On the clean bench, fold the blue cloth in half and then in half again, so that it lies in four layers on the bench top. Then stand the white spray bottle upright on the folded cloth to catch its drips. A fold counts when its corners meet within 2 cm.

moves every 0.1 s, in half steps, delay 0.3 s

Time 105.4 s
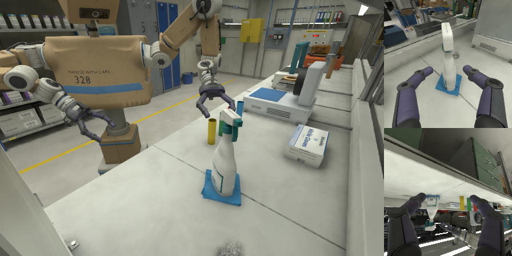C529 R415585396574567493511499599089t500447646i500552647e311529383 L521558378513538408401500485060t500539646i500462646e513479445

hold
hold
hold
hold
hold
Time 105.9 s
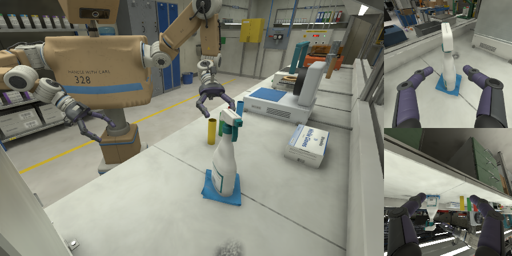C529 R415585396574567493511499599089t500447646i500552647e311529383 L521558378513538408401500485060t500539646i500462646e513479445

done
